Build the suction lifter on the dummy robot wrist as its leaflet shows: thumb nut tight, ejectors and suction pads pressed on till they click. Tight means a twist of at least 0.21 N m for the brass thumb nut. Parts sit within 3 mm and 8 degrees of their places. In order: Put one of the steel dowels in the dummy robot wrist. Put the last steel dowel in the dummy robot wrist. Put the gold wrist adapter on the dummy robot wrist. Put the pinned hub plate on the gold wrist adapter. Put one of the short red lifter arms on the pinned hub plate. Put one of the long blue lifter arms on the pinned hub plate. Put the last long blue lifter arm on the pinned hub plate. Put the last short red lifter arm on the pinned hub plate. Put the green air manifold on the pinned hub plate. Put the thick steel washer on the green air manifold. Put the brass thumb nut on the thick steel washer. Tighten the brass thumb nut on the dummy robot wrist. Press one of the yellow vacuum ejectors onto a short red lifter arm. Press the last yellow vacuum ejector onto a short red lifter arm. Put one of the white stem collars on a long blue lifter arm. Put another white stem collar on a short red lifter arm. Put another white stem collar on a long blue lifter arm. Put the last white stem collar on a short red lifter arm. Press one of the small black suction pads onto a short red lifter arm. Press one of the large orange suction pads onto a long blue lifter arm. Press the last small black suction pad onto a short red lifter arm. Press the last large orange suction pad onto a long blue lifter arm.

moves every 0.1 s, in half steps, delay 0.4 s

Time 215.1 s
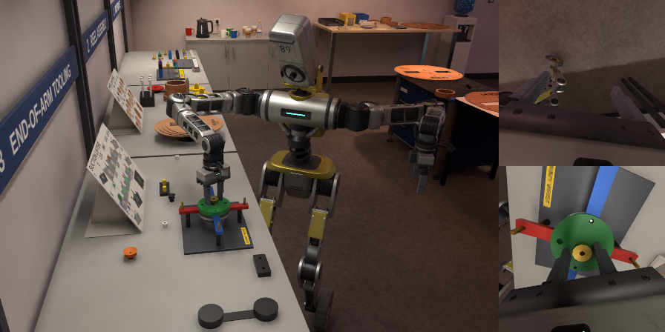C525 R473692579500600500432500427042e437625640 L649674582500600500479500402110e678629648

R502500499500396500500
R500500500500396500500
R500500500500396500500
R500500500500396500500e500500500
R500500500500396500500
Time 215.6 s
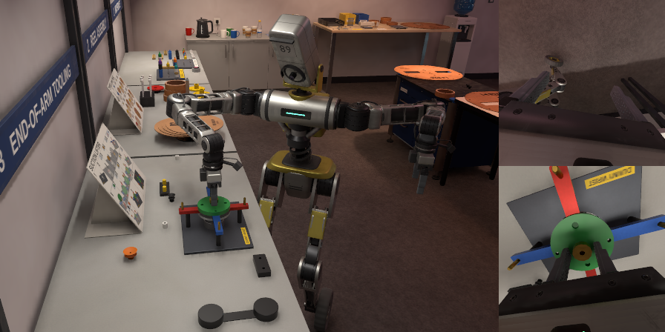C525 R473692579500600500523500403042e436626640 L649674582500600500479500402110e678629648

R500500500500396500500
R500500500500396500500
R500500500501418502500
R500500500501460502500
hold
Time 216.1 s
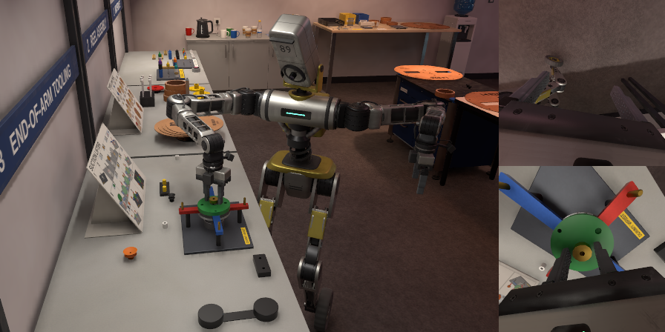C525 R473692579500600500594500466042e436627641 L649674582500600500479500402110e678629648

hold
R500500500500502500460
R500500500500500500460
R500500500500500500460
hold
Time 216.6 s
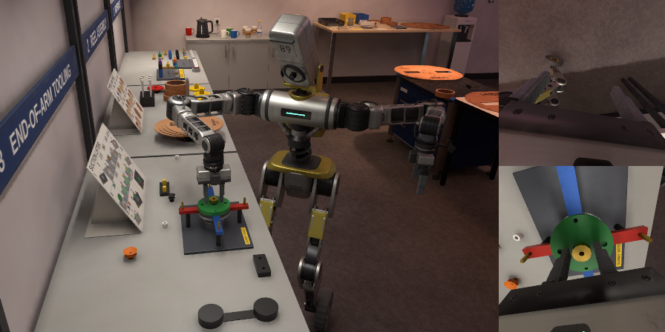C525 R473692579500600500598500522042e436628640 L649674582500600500479500402110e678629648

R500500500500508500500e499492503
R500500500500544500500e499492503
R500500500500582500500
R500500500500600500500
R500500500500604500500
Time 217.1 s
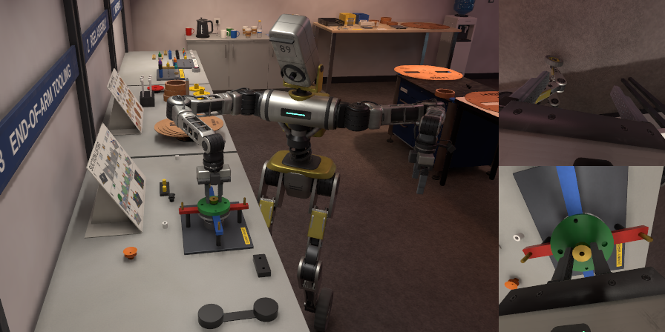C525 R473692579500600500598500521031e436627640 L649674582500600500479500402110e678629648

R500500500500606500500e499494503
R500500500500604500500
R500500500500604500500
R500500500500604500500
R498500501500604500500
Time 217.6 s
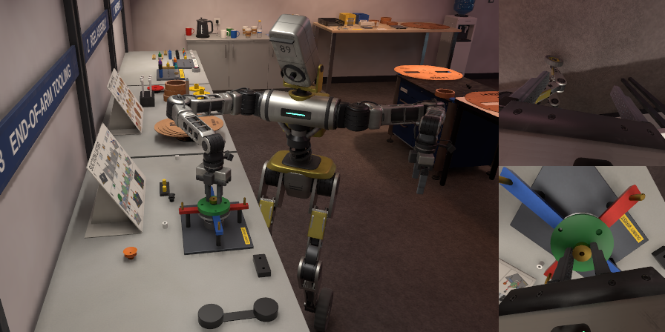C525 R473692579500600501588500453031e437627640 L649674582500600500479500402110e678629648

R498500501500604500500e499494503
R498500501500606500500
R498500501500606500500
R498500501500604500500
R498500501500604500500e502490499
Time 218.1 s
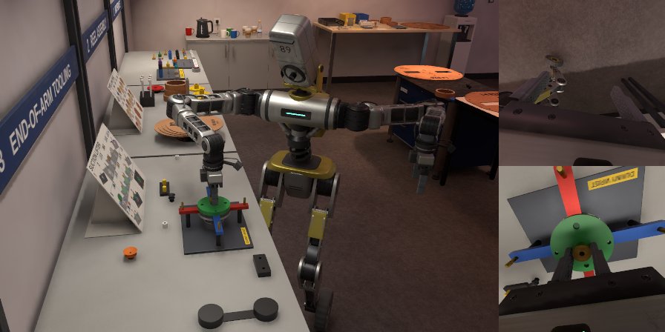C525 R473692579500600500509500400031e437627640 L649674582500600500479500402110e678629648

R499500503500604500500
R499500503501604502500
R499500503501604502500
R499500503500604500500
R499500503500604500500
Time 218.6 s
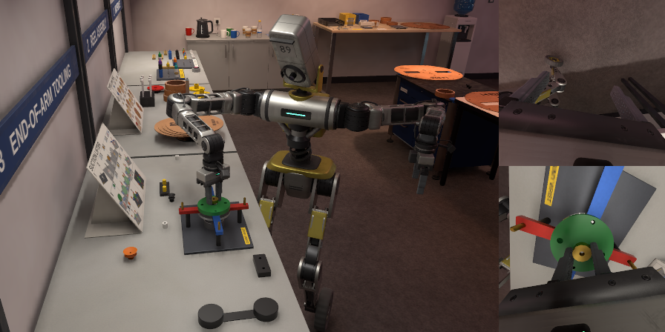C525 R473692579501600500422500437031e437625640 L649674582500600500479500402110e678629648

R501500502502604499500
R501500502502606499500e503492497
R501500502500606500500
R501500502500604500500
R501500502500604500500
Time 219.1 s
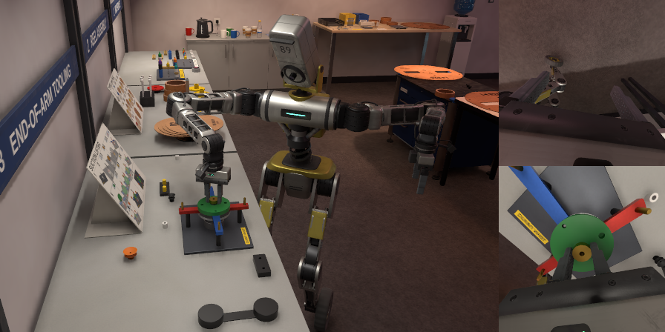C525 R473692579500600499408500539031e437625640 L649674582500600500479500402110e678629648

R501500502500604500500
R501500502500604500500e502490499
R501500502500604500500
R501500502500596500500
R500500500500560500500
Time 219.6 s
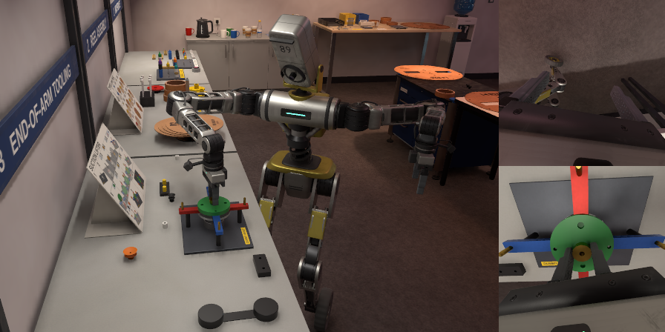C525 R473692579500600500473500596031e437623640 L649674582500600500479500402110e678629648

R500500500500522500500
hold
hold
R500500500500500500511
hold
